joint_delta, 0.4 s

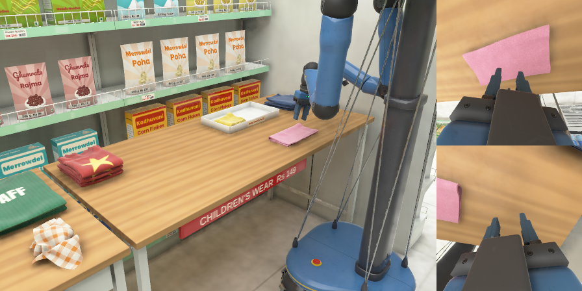R joints 9 -18 129 0 -102 -33, 349 -258 906, 17 -2 -99, 40 -91 9, 45. L joints -49 -1 111 -11 -112 16, 326 -13 894, 11 14 -98, -48 -86 -17, 34. Torso joints 737. Base. Camera -518 1423 1454, 64 -66 -40, -72 -69 -1

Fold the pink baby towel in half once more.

R565528479512484579505 L476548429526506660504 B500500500
